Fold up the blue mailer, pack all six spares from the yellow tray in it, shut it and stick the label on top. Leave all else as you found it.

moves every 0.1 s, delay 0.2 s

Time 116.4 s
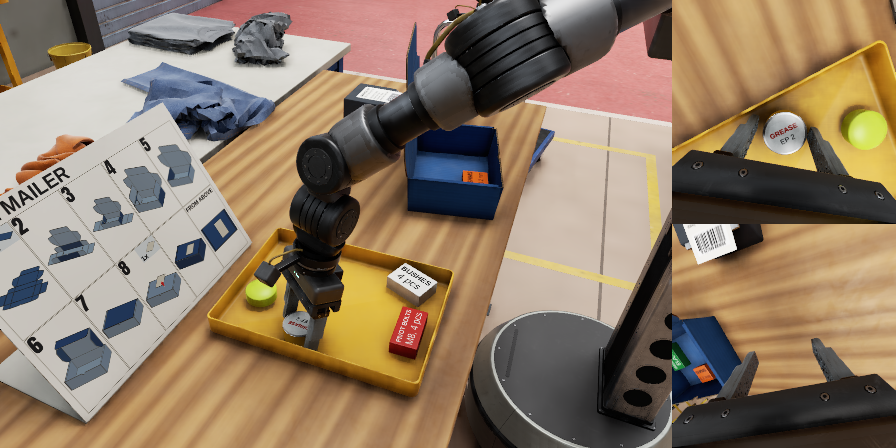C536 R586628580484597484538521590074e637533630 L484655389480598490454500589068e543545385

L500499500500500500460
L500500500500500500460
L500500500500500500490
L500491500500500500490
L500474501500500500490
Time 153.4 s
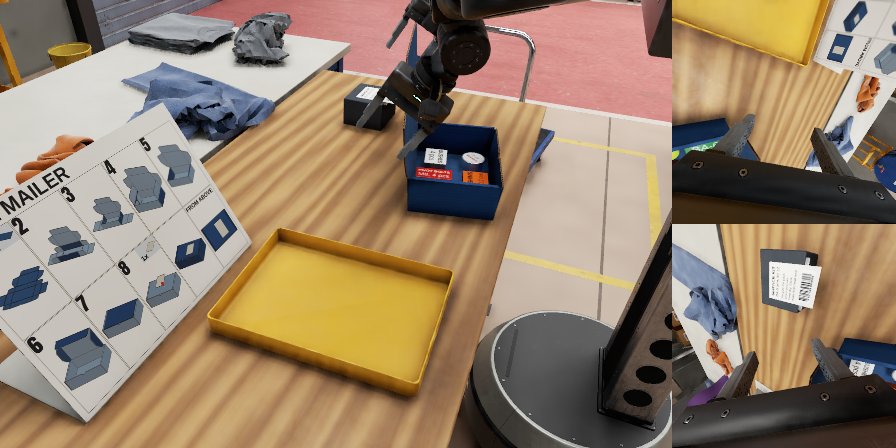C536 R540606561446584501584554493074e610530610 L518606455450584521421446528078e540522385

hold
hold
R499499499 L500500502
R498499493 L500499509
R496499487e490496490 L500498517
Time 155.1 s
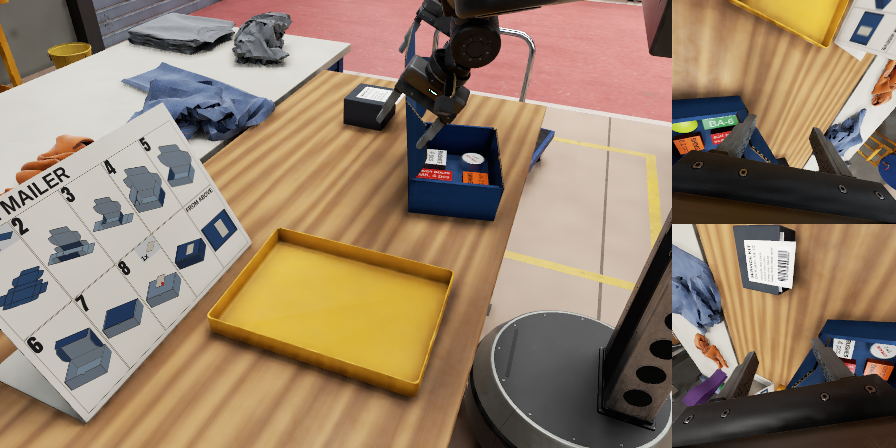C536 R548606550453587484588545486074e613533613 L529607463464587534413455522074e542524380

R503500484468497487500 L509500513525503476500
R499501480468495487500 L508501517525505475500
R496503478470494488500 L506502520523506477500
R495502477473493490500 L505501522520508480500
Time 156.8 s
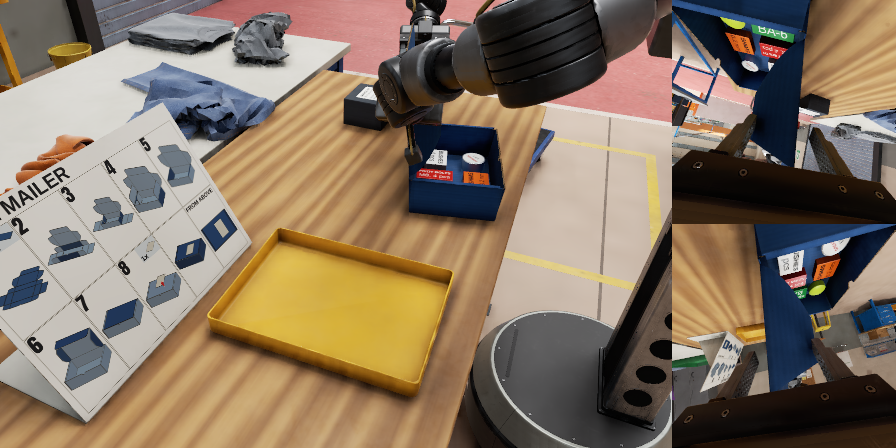C536 R548608529489553416599496485074e613550608 L537608482524553581404503526074e547539375

R495502493498505493460 L498502509498495493460
R494501497499503497460 L496502504499497497460
R499501498501501502490 L499500501501499502460
R506501498502500507490 L505500499502499507460
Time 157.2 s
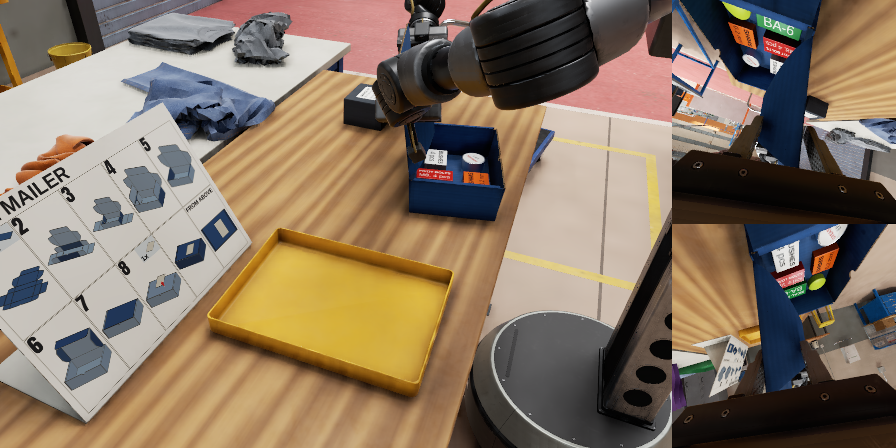C536 R546608527489552416597488480032e612552606 L537608485524553581403512521043e546540377

R518501496504500518490 L517501496504500518471
R528502494505500527477 L529503494506500527500
R534505493506500532500 L534507493506500532500
R533509493506501531500 L533511494506499531500
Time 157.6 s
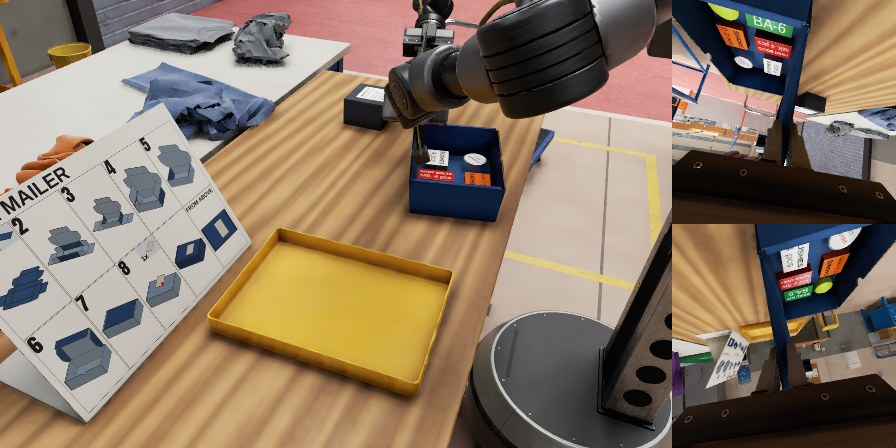C536 R549608526481553418598504480008e616554609 L540608484516553584402495521007e548540374

R530513494506501531500 L530515494507499531500
R527516495505501531500 L528518495507499531500e519530491
R526520495505501532500 L526521495507499531500
R525522495505501532500e544535498 L525524495507499531500
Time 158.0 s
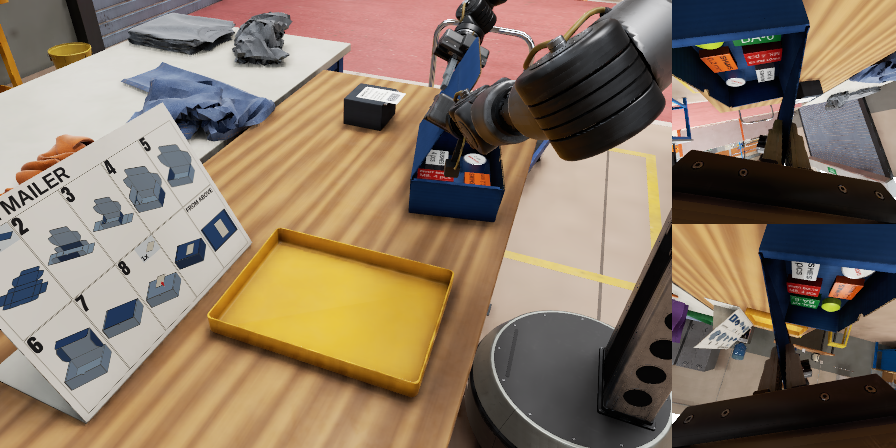C536 R563613523456547423584552484007e638565619 L554613481491545589417447519007e558550365

R522524495504501531500 L522526496507499529500
R519525495504500529500 L519526497507499528500
R515524496504500527500 L515525498507499526500
R511521497503500523500 L512523498506499522500
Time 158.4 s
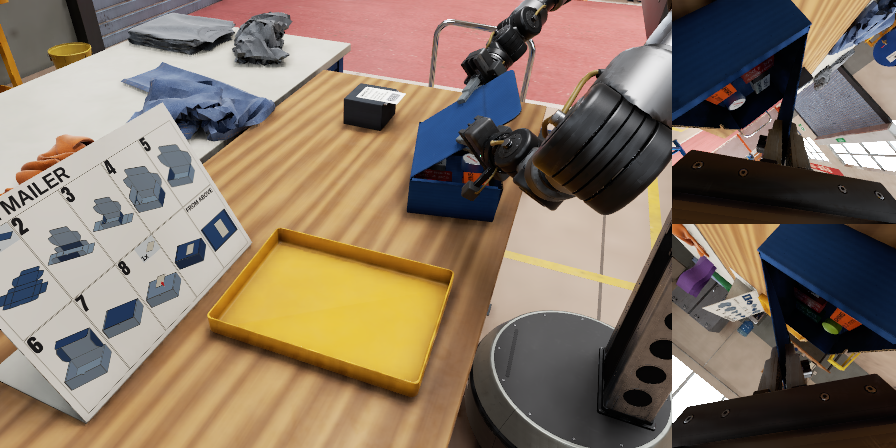C536 R572622522439530426554584490007e654579617 L563622479475530592447416512007e566566366

R507517498502500517500 L508518499505499517500
R504512499500500512500 L505513499504499511500
R502507499499501506500 L503508500502500506500
hold
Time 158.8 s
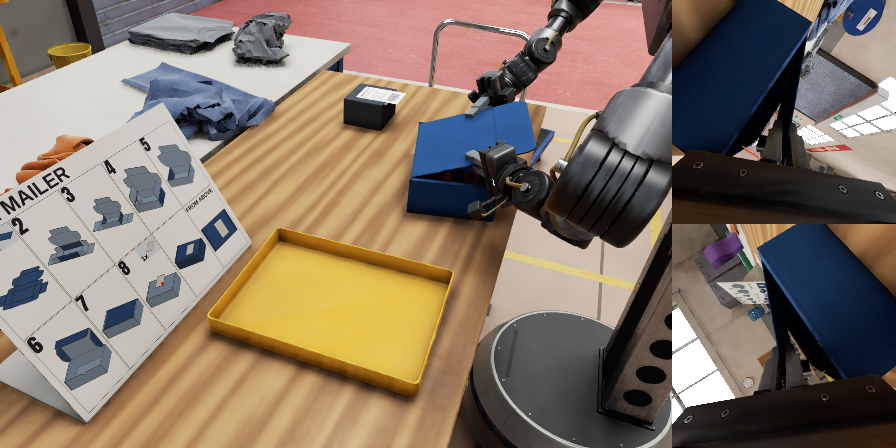C536 R575629521434518427530595495006e660586612 L567629479468517593470405507007e572577369

hold
hold
R499497500498500497521 L500498500501500496521
R499493501497501493500 L499494500500500492500
R497485503495501486500 L495485499498500485500e488479492
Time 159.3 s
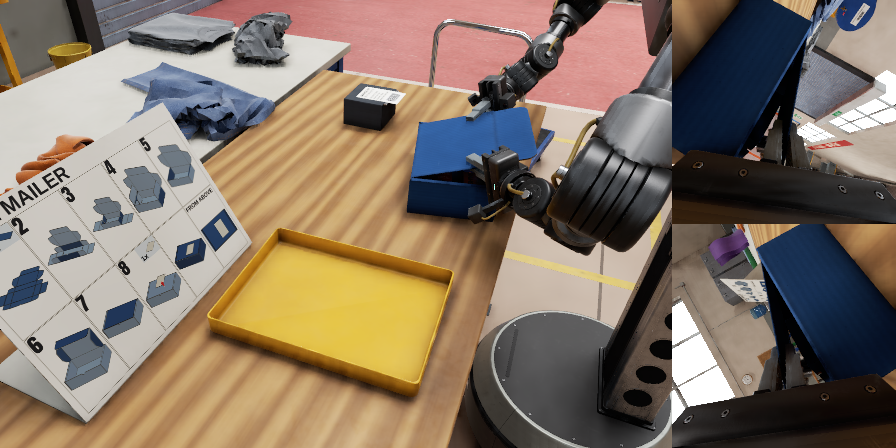C536 R576630521433517428529596495006e660587612 L567630478468516593472404507007e573578370

R495479506494501480500 L492478497496500479500e484467487
R495473512494500476500 L490473492496500476500e485458481
R496470518495500476500 L491472484495500476500e491452476
R503469526495500479500 L493472475496500479500e499449471
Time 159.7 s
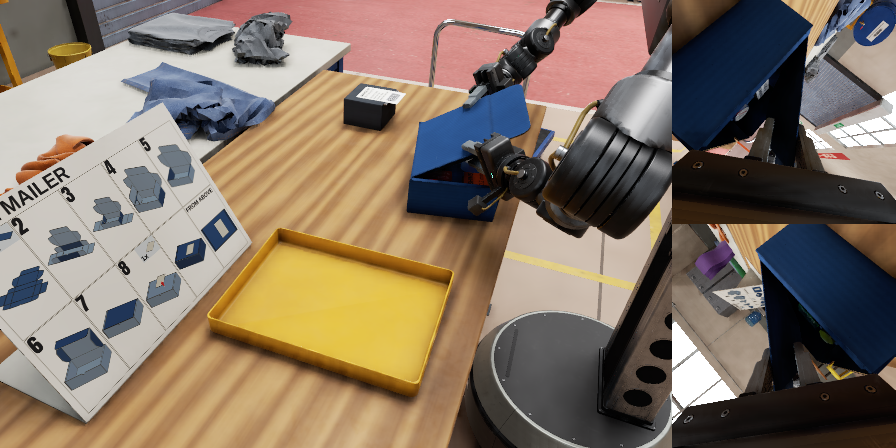C536 R574622523438528427552585489028e657579617 L564622477473528592448415511028e568566365

R509471530496500483500 L495472468497500483500e508449468
R513475531497499488500 L499475465498500488500e515454469
R513479528499499493500 L501478468499500492500
R509487519 L501487480
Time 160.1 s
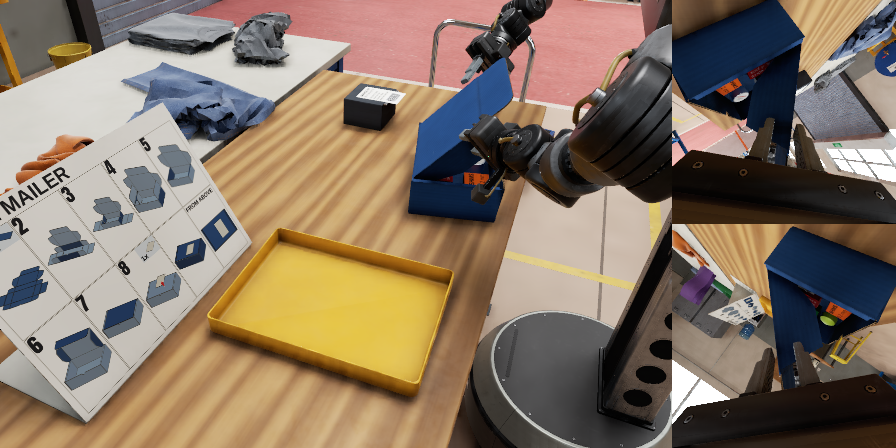C536 R576612533445538425570570485027e657568625 L562613468480538591431429514028e568552356

R504495508500500499500 L499495492
R500500501 L499499499500501500500
hold
hold
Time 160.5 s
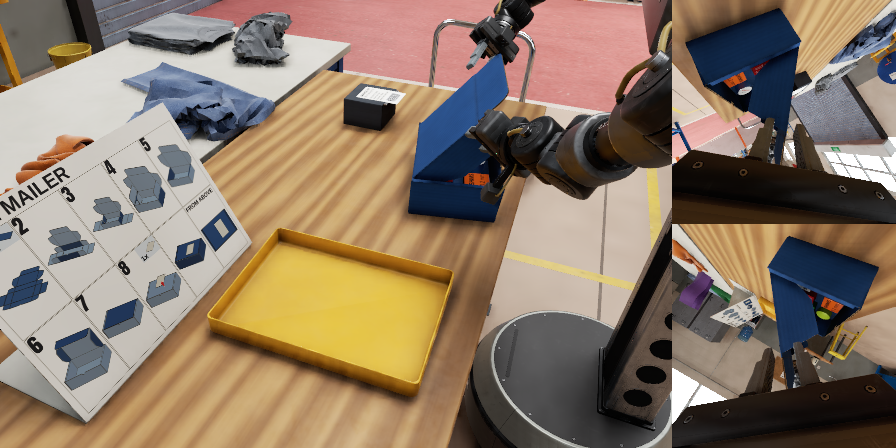C536 R579608539447540425573567484027e661560630 L562608461483539590427433515028e573541349

hold
hold
R506498499503492499472 L492500502499505505540
R512497498507485498500 L483500505498511511540
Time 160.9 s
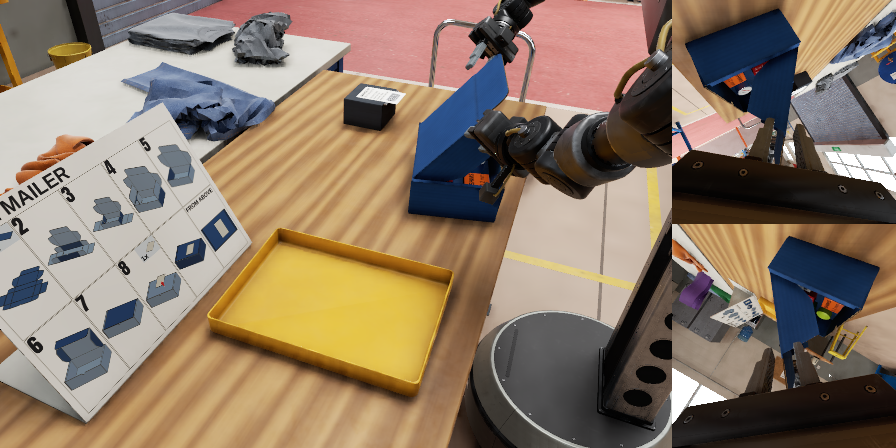C536 R579608539447540425573567485027e661561630 L562608461483539590427433515028e573541349

R515496497510479497500e477475505 L475499507497516516540
R517497497511477496500e472473503 L472499508497519518540
R519496497512476496500 L470499508497520520540
R521496498512476497500 L471500508497520519540
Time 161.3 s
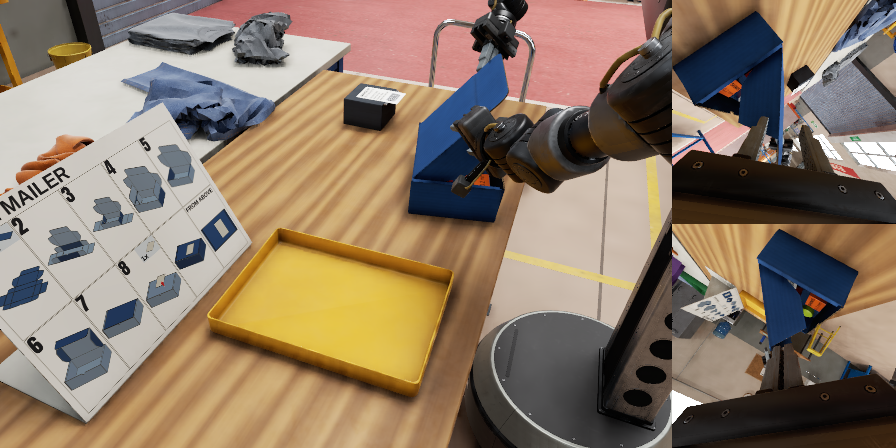C536 R583607538465548420575566506000e657556631 L555608463491540591442423527051e571541350

R521496499512475497500 L471500508497520520538
R520495500512475496500 L472500510497520520500
R520495500512475496500 L475501514497520520500
R520495500512475496500 L479502520496520520500
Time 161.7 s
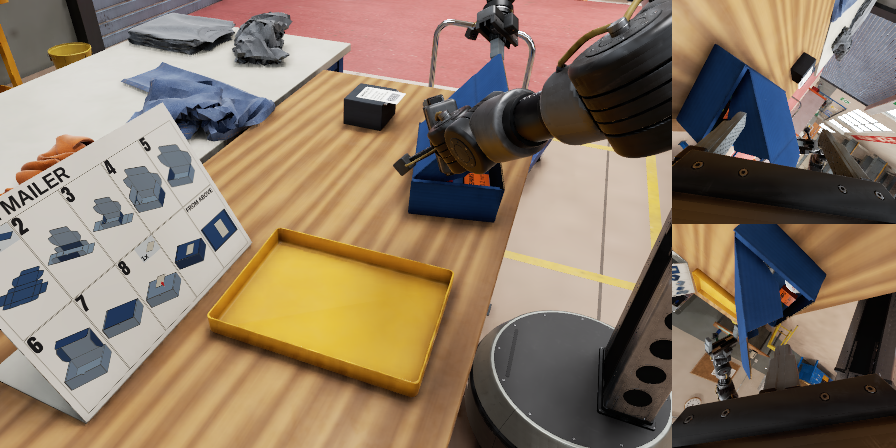C536 R591605537493562422570559540000e645546630 L544608466505542590475413542108e564540356

R520496501512475496500 L488503525496519519500e472498531
R519495502512476496500 L496504529497519519500e473496532
R518495502511477497500 L504504531497520520500
R515496501510480497500 L508505531497520520500
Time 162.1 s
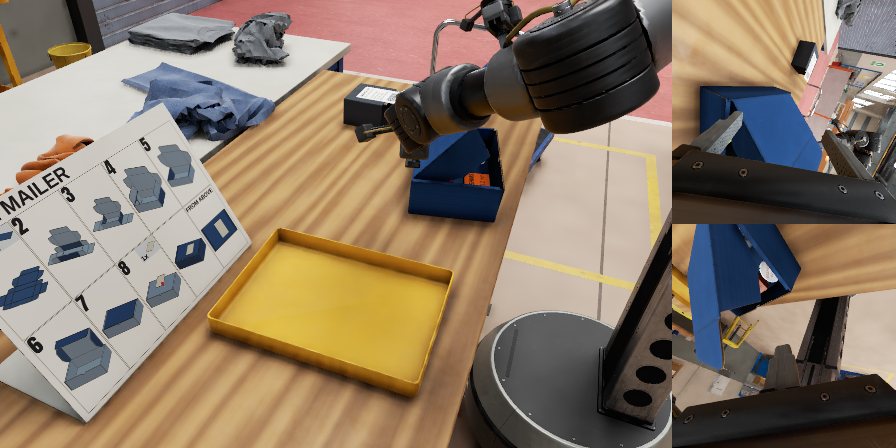C536 R599603538521573435555547569000e631537626 L537609474517549585511413548110e554540366

R510497500506487498500 L511505532496520520500
L511505532496520520500
L512505531496520520500
L512506530497519519500
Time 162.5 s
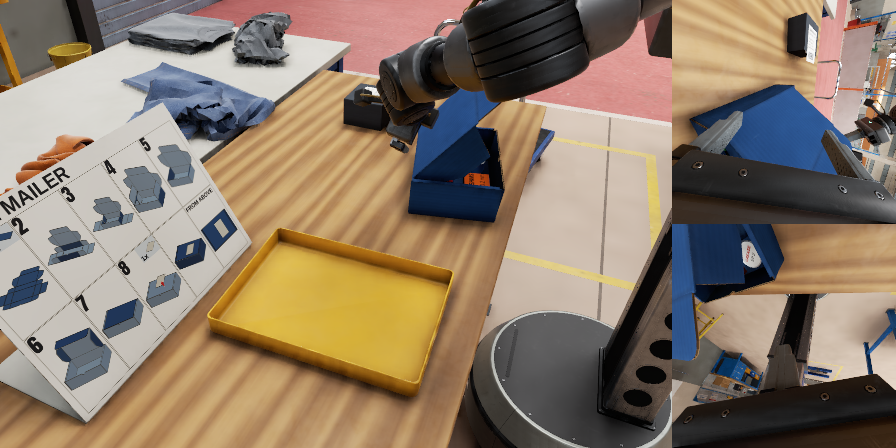C536 R604602538536578449539537585000e619529618 L540611487525559577547423543110e545539379

L514508527497517517500
L515510524498514514500
L518514521499509509500
L519518519
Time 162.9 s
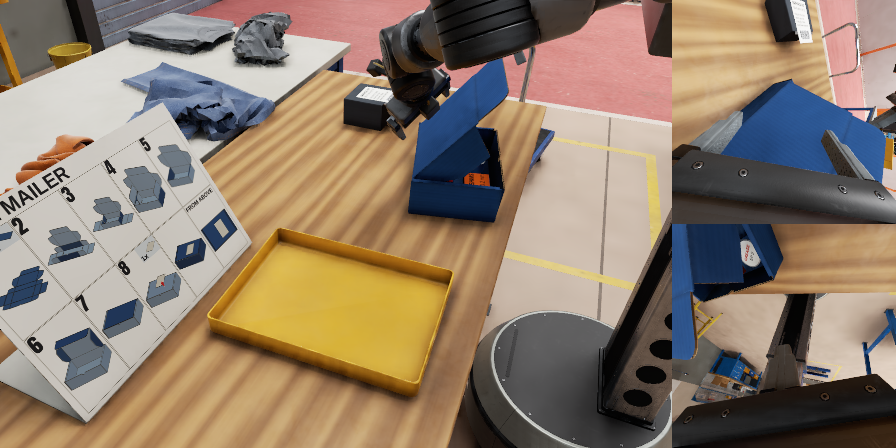C536 R604602538536578449538537585000e619529618 L545614498527568568574440531110e538537394

L514525512e498514517
R500500497 L507529505e500516513
R500500483e489500491 L502529500e502517507
R500500464 L501525499
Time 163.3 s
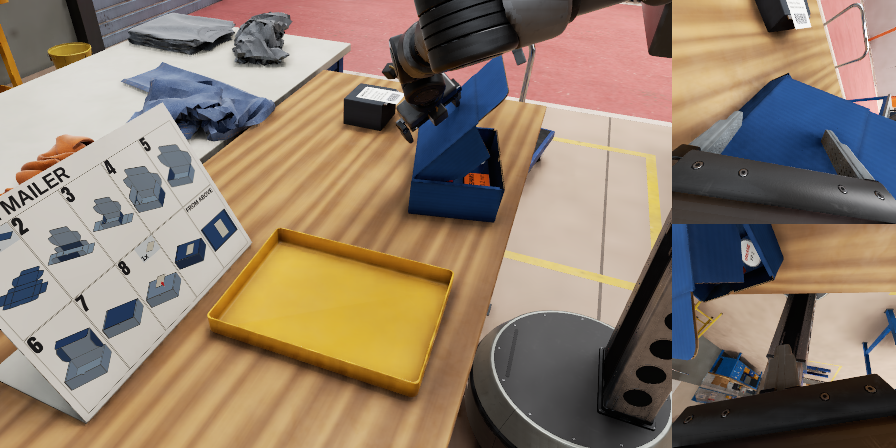C536 R604602538536578449539537585000e619529618 L551622504527570566578444527110e535541403

R501501445 L501519498
R501502433 L501515498
R497504429 L501508498
R492505429 L501504499
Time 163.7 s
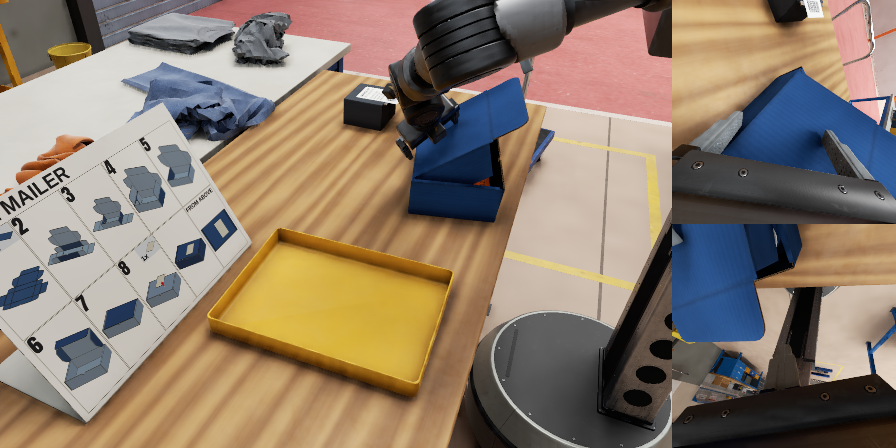C536 R604603519537578450538537585000e608533607 L551632504527570566578444527110e537548406

R488505437
R486505451e476505456 L500501500499500500500
R488511470 L500500500
R491518486
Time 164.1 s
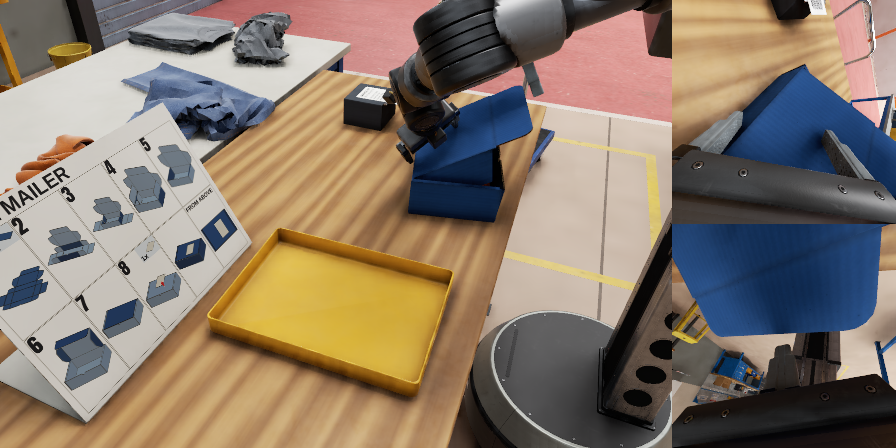C536 R600605494537578450538537585000e595538587 L551633504527570566578444527110e537548406

R497521495
R502521498500500501500
R502521500501500504500
R498521500502501507500
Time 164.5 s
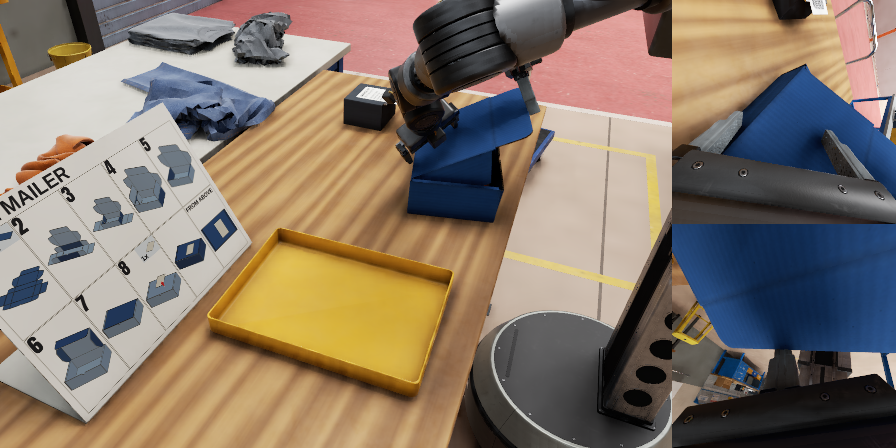C536 R599612490537578449538537585000e593543582 L551633504527570566578444528110e537548406

R495521501502501509500
R493522502502501510500
R489521504502501511500 L506499500
R486521505503501512500
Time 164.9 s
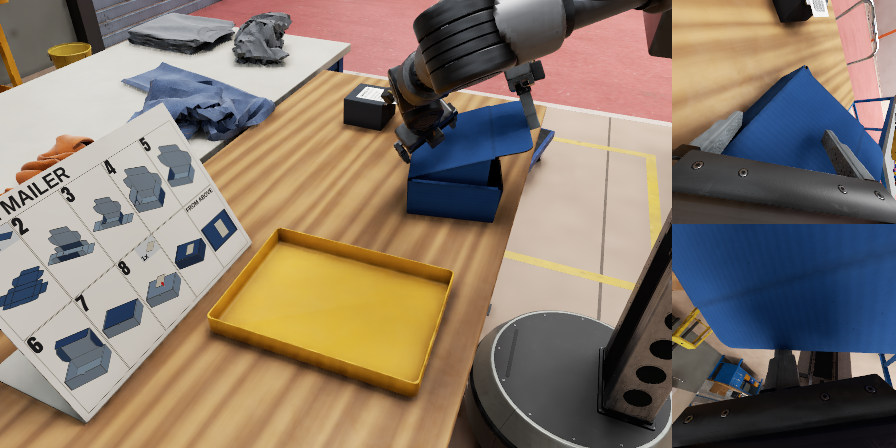C536 R600620489530582451535539585000e594547581 L550633504525571566579445528110e537548406

R482519506503501513500
R481516506503501514500
R483511507503501515500
R484506508503501516500
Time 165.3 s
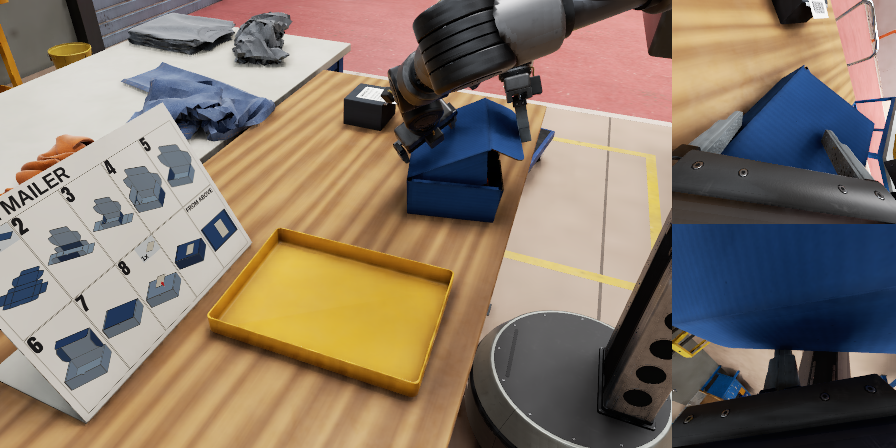C536 R597626490520586453529540587000e595549581 L550633504525570566579445528110e537548406

R484501510503501516500
R483499511503501515500
R481498510503501515500
R481499508503501514500
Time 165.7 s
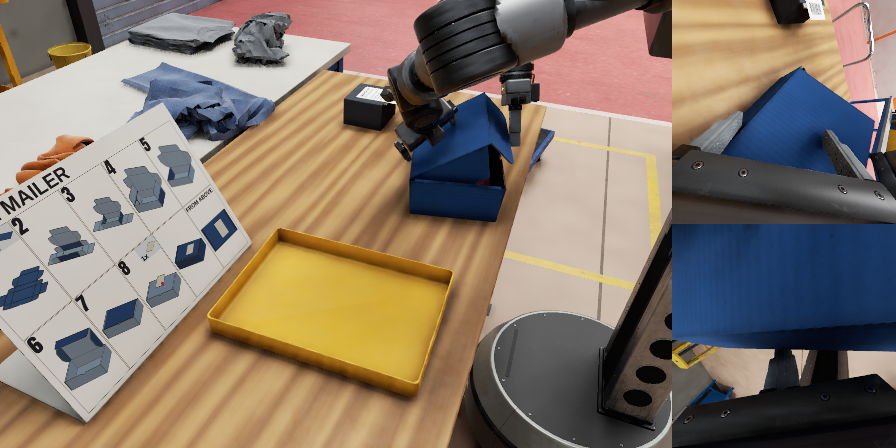C536 R592629492503590456522542588000e595550582 L550631504527569567577443527110e537548405

R482499506502501512500
R485500504502500510500 L504505499
R492504503501500507500e500499500 L504507499498501501500
R498507502501500505500e501503499 L504511499498502502500
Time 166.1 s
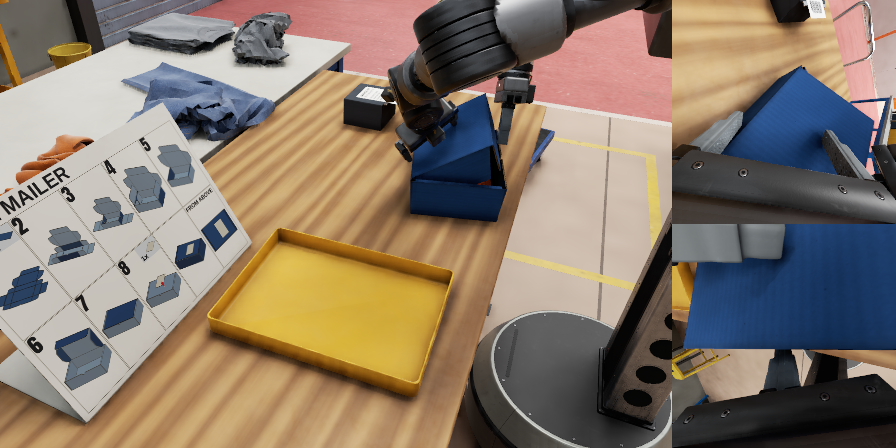C536 R586629495488590459515542589000e596549583 L551632504527569567578443527110e537548405

R500507502 L504513499498503503500
R500505500 L504513499498503504500
R507503498 L504511499498503505500
R516503495 L504511498498503505500
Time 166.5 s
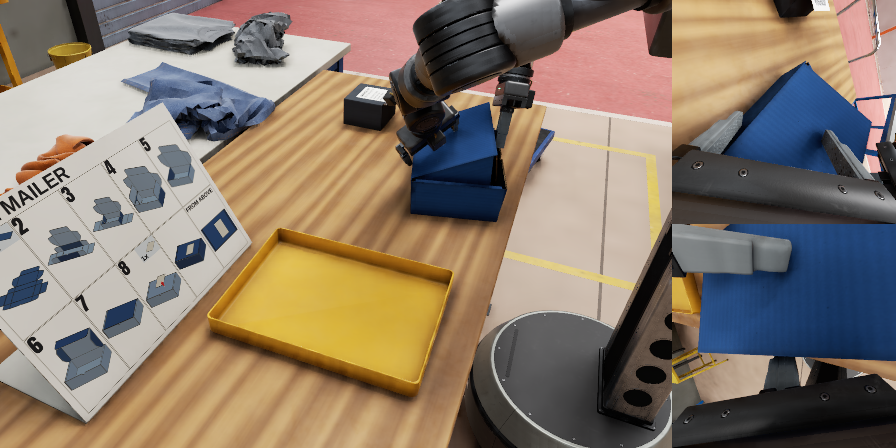C536 R585632495483590460513542590000e596551583 L551635504526571565580446526110e537549407

R519508495 L504511499498504504500
R517514496 L504511499497504505500
R510520498 L504511499497504505500
R504523500 L503510499497503505500
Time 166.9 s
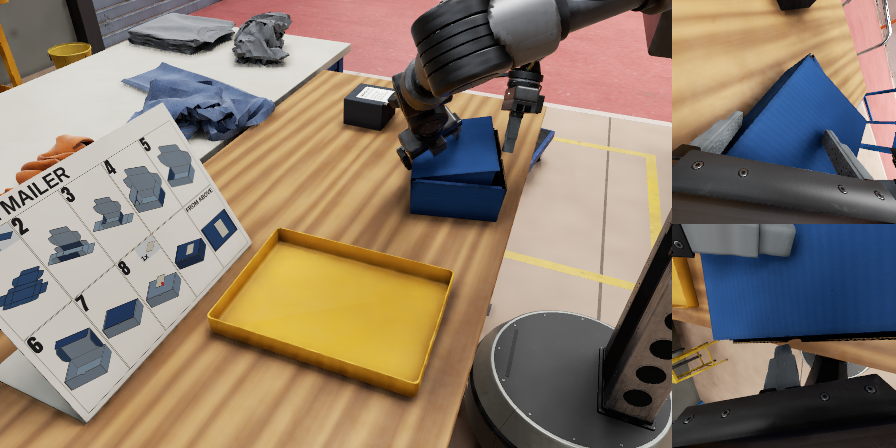C536 R591634493483590460513542590000e597553581 L552639504524574563584452524110e537550409

R497519501 L503509499
R491510502 L503506500
R488503502 L504504499
R489501502 L505503499500501500500
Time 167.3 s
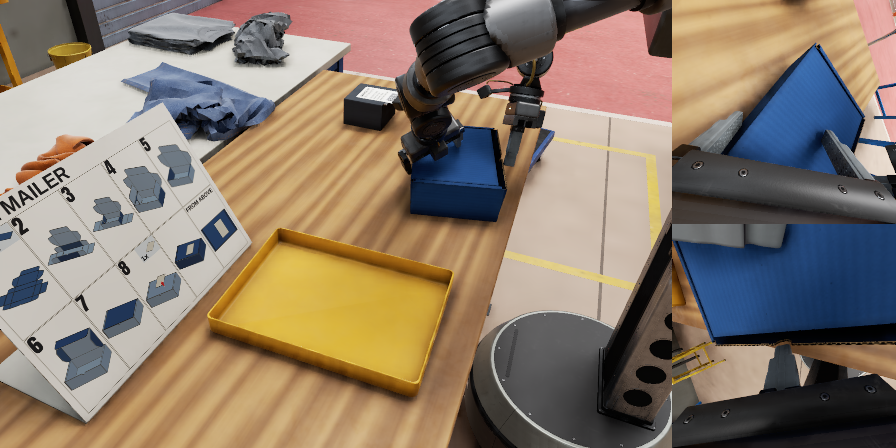C536 R592642493483590460513542590000e600561581 L553642504522577560587457523110e536551411

R492500502 L505502499
L505502499
R497499501500501501500
hold
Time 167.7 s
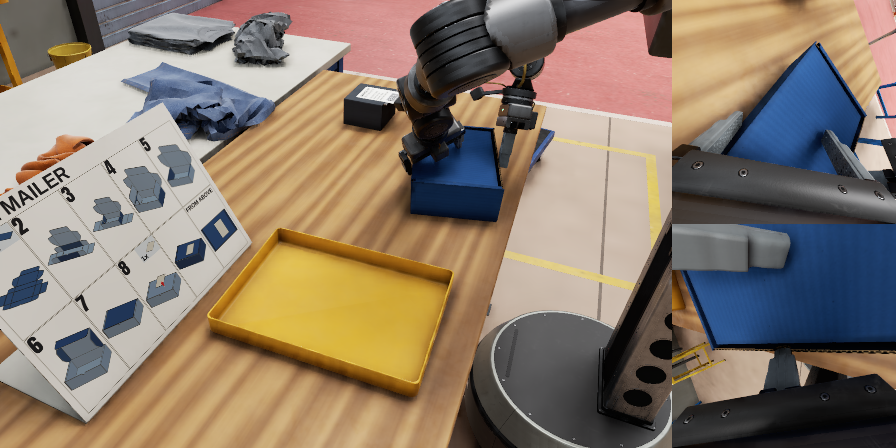C536 R589643494484590460513542590000e600561582 L553642503521577560588458523110e537551411

hold
R495499501 L505502499
L505501499
R499499500 L502498500
R505497498 L497493501
R510491498 L493480502
